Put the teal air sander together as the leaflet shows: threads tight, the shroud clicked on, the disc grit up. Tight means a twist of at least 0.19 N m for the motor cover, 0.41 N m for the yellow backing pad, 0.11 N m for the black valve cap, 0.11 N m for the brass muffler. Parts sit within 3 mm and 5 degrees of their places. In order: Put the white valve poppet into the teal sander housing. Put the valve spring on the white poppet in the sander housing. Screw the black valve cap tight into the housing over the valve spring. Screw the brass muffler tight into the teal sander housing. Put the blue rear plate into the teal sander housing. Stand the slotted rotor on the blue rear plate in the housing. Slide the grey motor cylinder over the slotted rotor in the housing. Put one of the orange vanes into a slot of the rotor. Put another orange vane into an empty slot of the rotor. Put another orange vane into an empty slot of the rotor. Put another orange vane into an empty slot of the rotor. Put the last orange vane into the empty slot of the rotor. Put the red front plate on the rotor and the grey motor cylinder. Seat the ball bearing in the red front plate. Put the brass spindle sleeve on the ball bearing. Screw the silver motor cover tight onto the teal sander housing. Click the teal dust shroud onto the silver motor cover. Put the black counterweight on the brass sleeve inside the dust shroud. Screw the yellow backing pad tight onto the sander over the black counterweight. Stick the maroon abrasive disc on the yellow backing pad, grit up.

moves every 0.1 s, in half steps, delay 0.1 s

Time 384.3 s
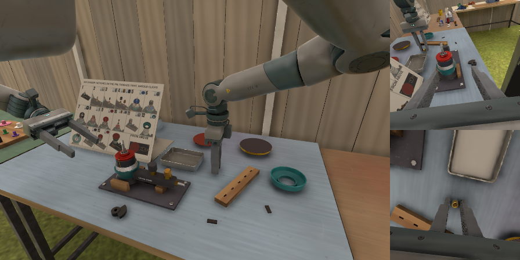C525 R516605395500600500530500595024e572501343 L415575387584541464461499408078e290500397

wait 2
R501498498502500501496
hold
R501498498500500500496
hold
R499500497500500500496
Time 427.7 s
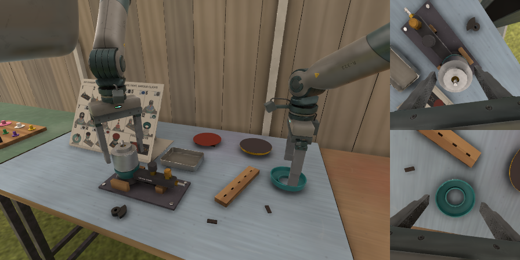C525 R571595378500600500530500595120e589480309 L445581384499600500421500439090e436449437

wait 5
L496498499500494500500
L496498499500472500500
L496498499500446500500
L496500499500426500500
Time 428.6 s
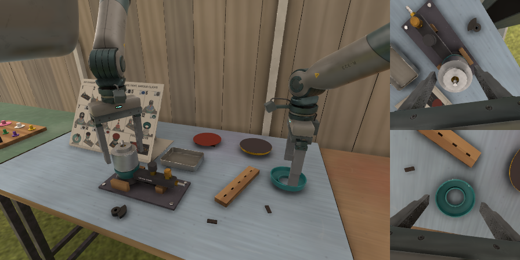C525 R571595378500600500530500595120e589480309 L445581384499600500425500434090e436450438

L496500499500416500500
L496500499501414498500
L496498499501412498500
L498498499500412500500
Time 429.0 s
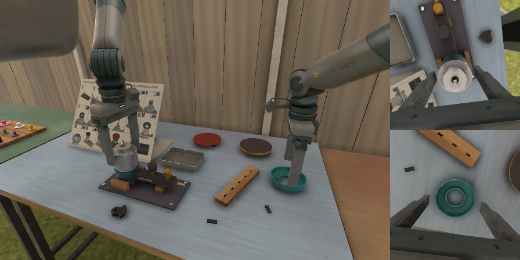C525 R571595378500600500530500595120e589480309 L445582384499600500459500409090e428456443

L498498499500412500500
L498500499500412500500
L498500499500412500500
L498500499500414500500
